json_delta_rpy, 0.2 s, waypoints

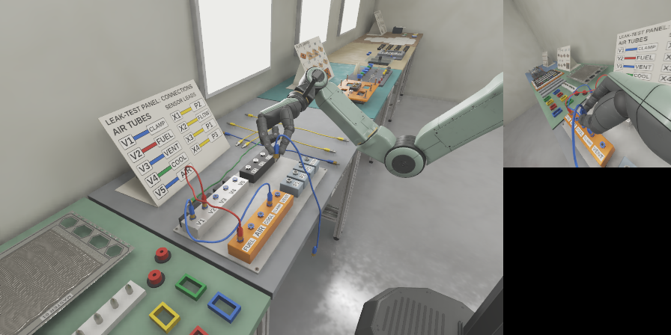R 614 238 1052, -44 70 -57, 85 53 0, 0, tips 20 41 148, 22 67 150, 8 54 76, -13 51 67. Base. Camera 322 808 1410, 45 -70 -55, -85 -53 -2

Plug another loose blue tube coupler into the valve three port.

{"arm": {"position": {"x": 50.7, "y": 7.3, "z": -5.5}, "rotation": {"roll": 1.5, "pitch": -2.8, "yaw": -4.6}, "thumb": {"thumb_x": 3.8, "thumb_y": 26.7, "thumb_z": -10.0}, "index": {"index_x": 4.6, "index_y": -25.2, "index_z": -11.2}, "middle": {"middle_x": 0.0, "middle_y": -0.5, "middle_z": 0.1}, "ring": {"ring_x": 0.0, "ring_y": 0.0, "ring_z": -0.1}}, "base": {"forward": -0.3, "left": 0.0, "turn_left": 0.0}}
